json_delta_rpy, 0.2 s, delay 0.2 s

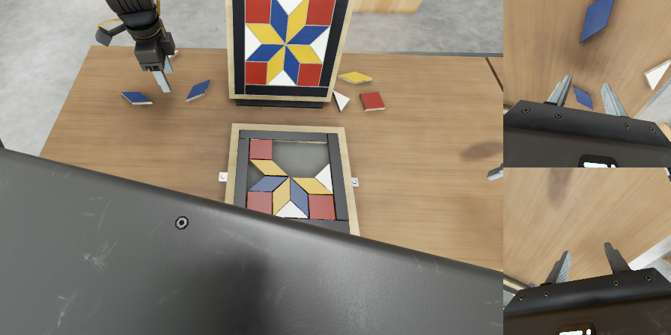R 380 -450 88, 0 1 -100, -39 -92 0, 62. L 493 338 64, 0 0 -100, 95 32 -1, 56. Base. Head 14 66. Camera 108 14 508, 39 10 -91, 24 -97 0

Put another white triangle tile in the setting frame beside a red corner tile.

{"left": {"position": {"x": 33.5, "y": 19.8, "z": -0.4}, "rotation": {"roll": 0.3, "pitch": 0.0, "yaw": 0.8}}}
